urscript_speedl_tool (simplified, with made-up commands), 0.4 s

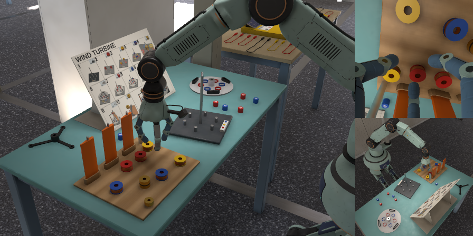R -70 631 943, 0 100 0, -76 0 -65, 48, tips 0 -33 146, 28 16 146, -28 16 146. Base. Camera 713, 0 50 86, 100 0 0

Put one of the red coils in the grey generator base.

speedl(in_tool([-0.002, 0.039, 0.009, 0.01, -0.04, -0.48]), a=5)
rq_move(169)
set_thumb([0.000, -0.009, 0.005])
set_index([0.018, 0.012, 0.006])
set_middle([-0.018, 0.012, 0.006])
set_base([0.000, 0.000, 0.000])
